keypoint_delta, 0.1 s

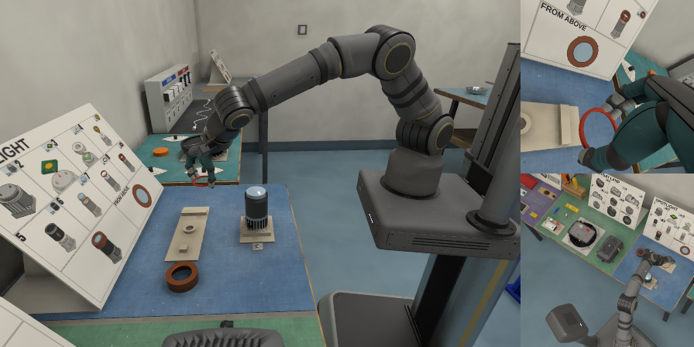R -140 321 596, 0 100 2, -77 -1 63, 46, tips 12 10 104, 18 67 106, 4 68 105. Base. Camera 1256, 0 45 89, 100 0 0

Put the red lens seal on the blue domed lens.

R555477476495499520508499486t501507500i500495500m499498500 B500500500
